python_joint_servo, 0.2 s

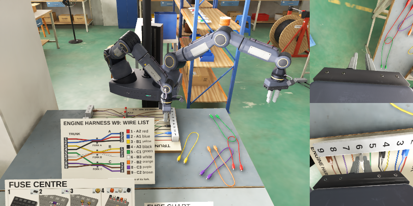R joints -48 75 14 88 -40 44 -16, 287 197 50, 0 -3 -100, 97 26 0, 12. L joints 62 37 -19 49 7 76 -54, 231 757 234, 0 0 -100, 37 -93 0, 23. Torso joints 589. Base. Camera 1429 425 878, -83 -21 -52, -25 97 0
right.servo_j([-0.830, 1.305, 0.246, 1.539, -0.704, 0.764, -0.272])
right.gripper.move(0.012)
left.servo_j([1.083, 0.646, -0.331, 0.849, 0.116, 1.329, -0.944])
left.gripper.move(0.023)
torso.move(0.589)
base.move(0.000, 0.000, 0.000)

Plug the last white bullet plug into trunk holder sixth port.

right.servo_j([-0.840, 1.318, 0.260, 1.513, -0.698, 0.750, -0.270])
right.gripper.move(0.000)
left.servo_j([1.087, 0.650, -0.330, 0.841, 0.118, 1.333, -0.945])
